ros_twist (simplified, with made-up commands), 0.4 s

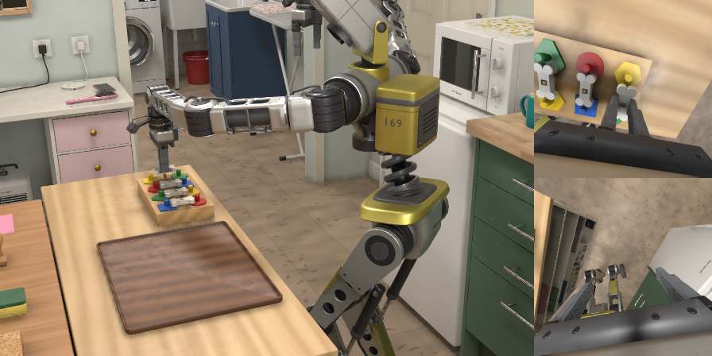R 378 -278 346, 0 0 -100, 0 -100 0, 110. L 585 192 75, 0 0 -100, 80 -61 0, 17. Base. Camera -745 1698 800, 51 -78 -36, -84 -54 -3

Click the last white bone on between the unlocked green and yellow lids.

right_twist: {linear: {x: 0.000, y: 0.000, z: 0.000}, angular: {x: 0.00, y: 0.00, z: 0.00}}
right_gripper: {position: 0.110}
left_twist: {linear: {x: 0.000, y: -0.001, z: -0.041}, angular: {x: 0.01, y: -0.01, z: -0.01}}
left_gripper: {position: 0.000}
cmd_vel: {linear: {x: 0.000, y: 0.000}, angular: {z: 0.000}}
